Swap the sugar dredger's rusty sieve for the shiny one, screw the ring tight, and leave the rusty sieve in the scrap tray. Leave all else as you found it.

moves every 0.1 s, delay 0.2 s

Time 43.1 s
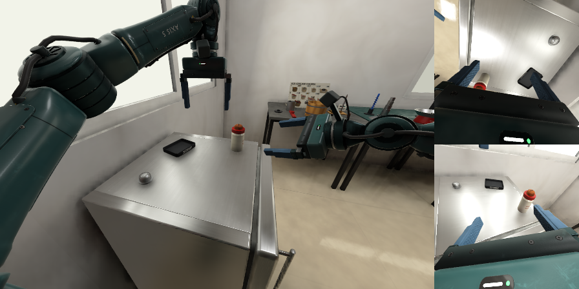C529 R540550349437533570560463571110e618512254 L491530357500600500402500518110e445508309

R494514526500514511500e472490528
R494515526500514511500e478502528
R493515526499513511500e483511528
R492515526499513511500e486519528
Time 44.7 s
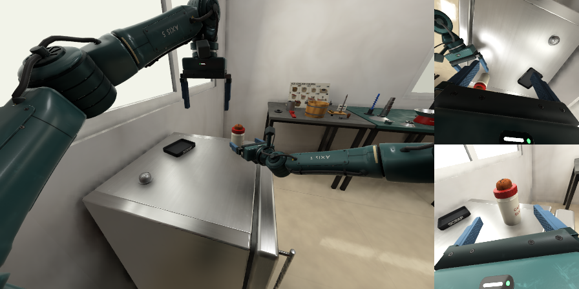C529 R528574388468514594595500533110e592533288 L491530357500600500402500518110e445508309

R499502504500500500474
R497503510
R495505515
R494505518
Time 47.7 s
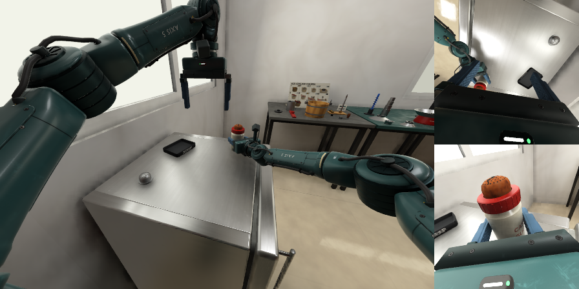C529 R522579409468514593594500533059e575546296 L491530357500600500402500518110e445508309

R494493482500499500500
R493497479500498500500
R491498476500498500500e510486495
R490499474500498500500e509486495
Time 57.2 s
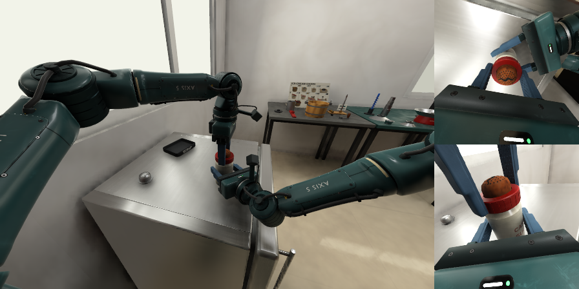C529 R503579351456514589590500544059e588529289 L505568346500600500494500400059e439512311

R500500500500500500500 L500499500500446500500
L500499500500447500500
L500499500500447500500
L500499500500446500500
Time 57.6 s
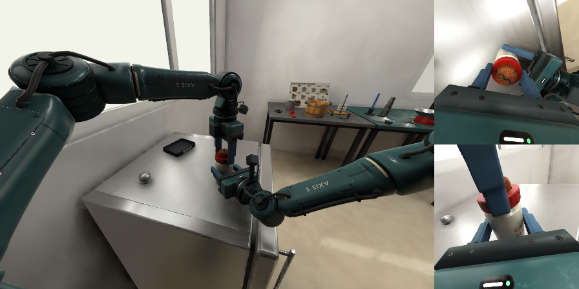C529 R503579351456514589590500544059e588529289 L506568346500600500569500428059e440509309

L500499500500446501500
L500499500500447501500
L500499500500447500500
L500499500500446500500
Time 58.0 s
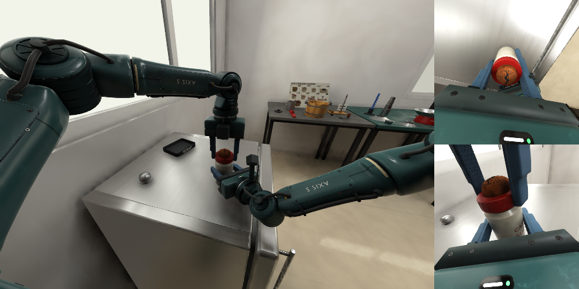C529 R503579351456514589590500544059e588529289 L506568347500600500600500501059e442505307

L500499500500446501500
L500499500500447501500
L499499500500447500500
L499499500500446500500
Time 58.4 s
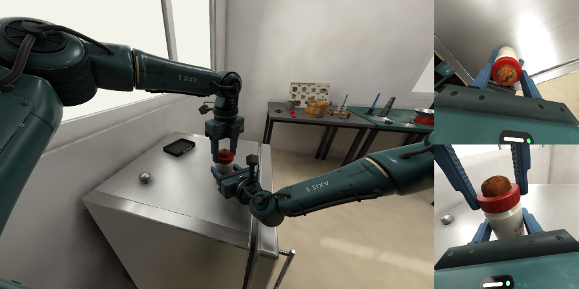C529 R503579351456514589590500544059e588529289 L506567347500600500567500574059e445501304

L500500500500446501500
L500500499500459501500
L500500499500481500500
hold
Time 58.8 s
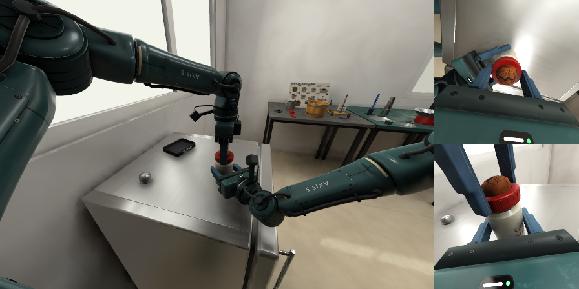C529 R503579351456514589590500544059e588529289 L505567347500600500493500600059e448496300

hold
L500499500500500500500
L500498500
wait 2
L500500500500500500515
hold
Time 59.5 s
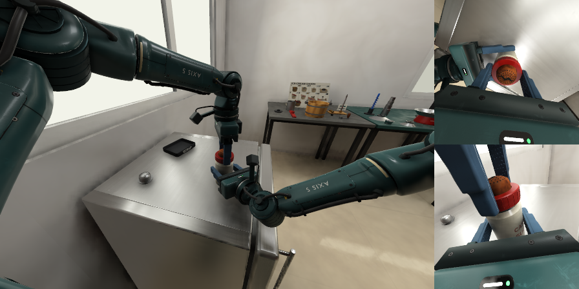C529 R503579351456514589590500544059e588529289 L505567347500600501484499599059e448496300

hold
hold
hold
hold
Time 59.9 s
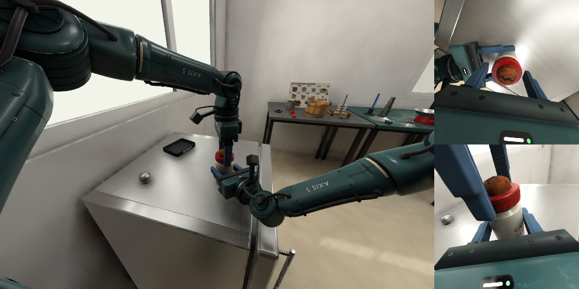C529 R503579351456514589590500544059e588529289 L505567347501600501484499599074e448496300

hold
L500500500500511500500
L500500500500535500500
L500501500500552500500
L500501500500557500500
L499500500500558500500
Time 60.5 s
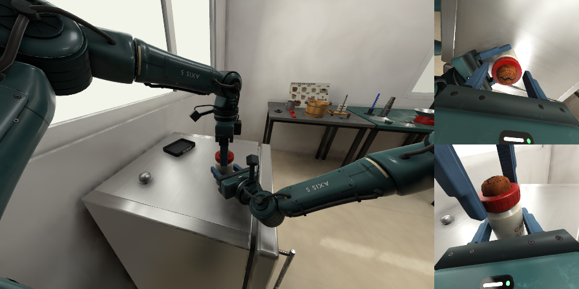C529 R503579351456514589590500544059e588529289 L505567347501600500530499595074e445499303

L500500500500558500500
L500500500500559500500
L500500500500559500500
L500500500500558500500
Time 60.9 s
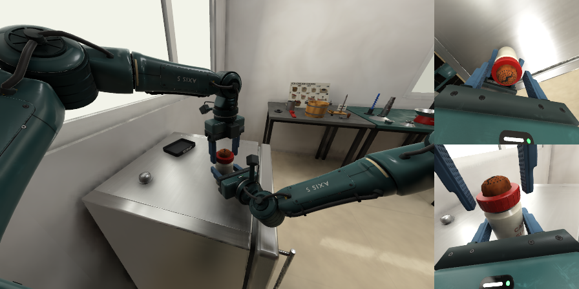C529 R503579351456514589590500544059e588529289 L506567347501600499593499536074e442505307

L500501500500558500500
L500501500500558500500
L500500499500558500500
L500500499500559500500
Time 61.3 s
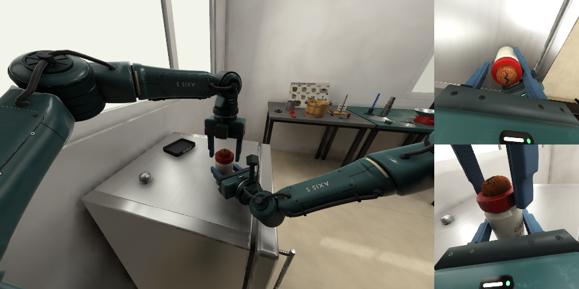C529 R503579351456514589590500544059e588529289 L506567346500600499587499450074e440511310

L499500500500559500500
L499500501500547500500
L500500500500523500500
L501500500
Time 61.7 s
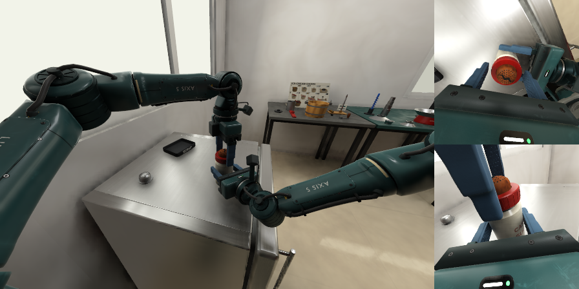C529 R503579351456514589590500544059e588529289 L505567346499600499521499402074e439516312

hold
L500500500500500500500
hold
L500500500
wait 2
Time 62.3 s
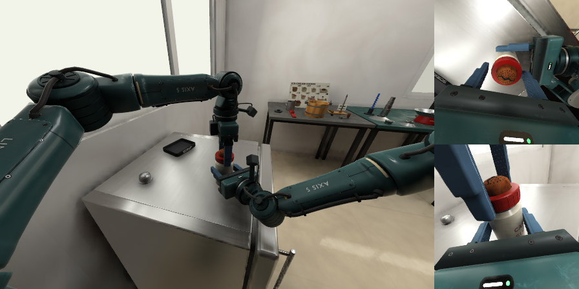C529 R503579351456514589590500544059e588529289 L506567346499600499516500401074e439516312

L500500500500500500460
L500500500500500500460
L500500500500500500460
L500500500500500500460
L500500500500500500490
L500500500500500500490
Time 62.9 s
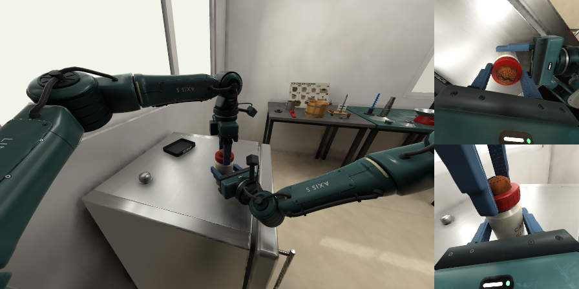C529 R503579351456514589590500544059e588529289 L506567346499600499516500401059e439516312

L500500500500500500490
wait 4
L500500500500489500500
L500500500500467500500
L500500500500452500500
L500500500500447500500
L500500500500446500500
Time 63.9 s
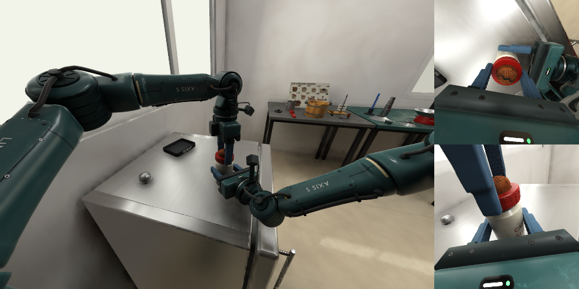C529 R503579351456514589590500544059e588529289 L506567346500600499548499412059e439514312

L500500500500445500500
L500500500500445500500
L500500500500446500500
L500500500500446500500
